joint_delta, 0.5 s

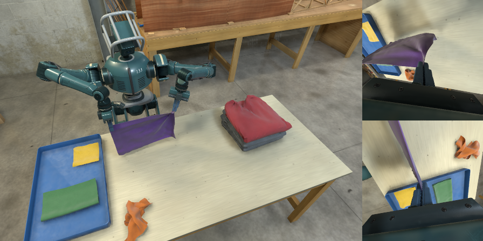R joints 138 35 -126 110 -65 69 -32, 448 -156 1085, 21 1 -98, 98 4 21, 2. L joints 97 61 -71 114 -73 90 -144, 417 205 1111, 16 -33 -93, 37 89 -26, 2. Torso joints 389. Base. Camera 1326 -28 1938, -68 20 -70, 29 96 0

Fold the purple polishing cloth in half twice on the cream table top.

R391408512251510501368498 L492391467287433472415498
